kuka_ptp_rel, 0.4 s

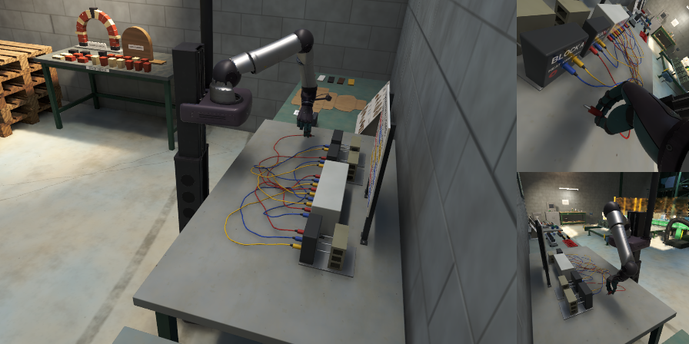R joints -30 70 28 79 130 -78 -8, 418 277 69, 0 0 -100, -4 -100 0, 8, tips 15 34 124, 23 58 125, 7 55 125, -10 42 56, -22 42 51. Torso joints 863. Base. Camera 359 -1482 855, -9 86 -51, 99 13 5

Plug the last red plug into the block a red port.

PTP_REL {A1 0.93, A2 -0.25, A3 -0.17, A4 0.78, A5 0.02, A6 0.51, A7 0.28}
GRIP(0.0)
